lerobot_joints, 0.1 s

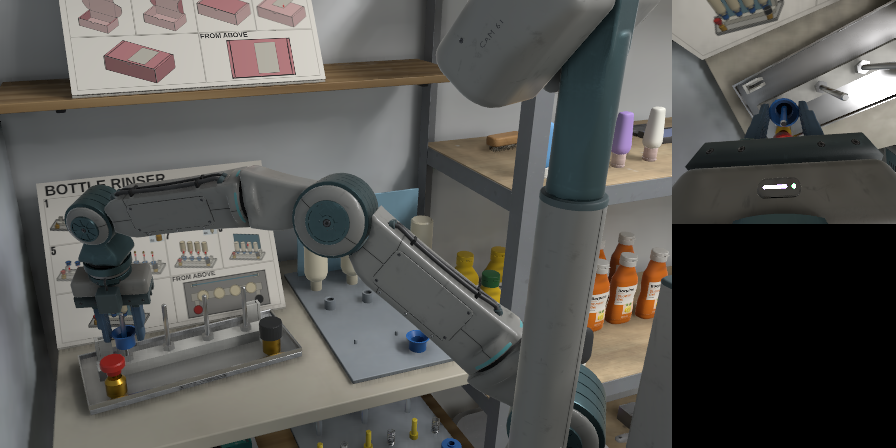R joints -47 47 12 55 -19 76 75, 491 508 82, 17 -5 -98, -26 -97 0, 41. Torso joints 329. Base. Camera -457 497 633, 87 -33 -38, -35 -94 0
{"j1.pos": -47.2, "j2.pos": 46.6, "j3.pos": 12.1, "j4.pos": 55.3, "j5.pos": -19.1, "j6.pos": 76.1, "j7.pos": 74.5, "grip.pos": 37, "t1.pos": 328.9, "forward.pos": 0.0, "left.pos": 0.0, "turn_left.pos": 0.0}

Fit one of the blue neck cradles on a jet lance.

{"j1.pos": -47.2, "j2.pos": 47.0, "j3.pos": 11.9, "j4.pos": 57.3, "j5.pos": -19.2, "j6.pos": 73.7, "j7.pos": 75.1, "grip.pos": 36, "t1.pos": 328.9, "forward.pos": -0.1, "left.pos": 0.0, "turn_left.pos": 0.0}
